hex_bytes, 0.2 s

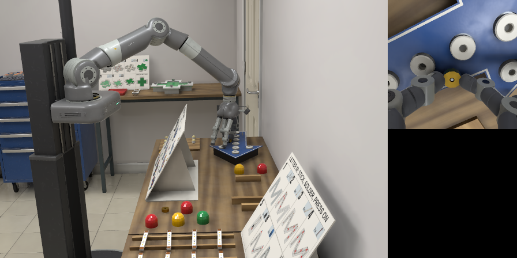R 147 632 2019, -2 100 -2, -55 -3 -83, 18, tips 0 -22 175, 30 94 176, 0 19 177, -30 97 176. Base. Camera 700, -1 28 96, 100 3 0

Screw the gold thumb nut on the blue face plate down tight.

7F58008027F27FEC06FA6800800800800800800800800800800800800800800800
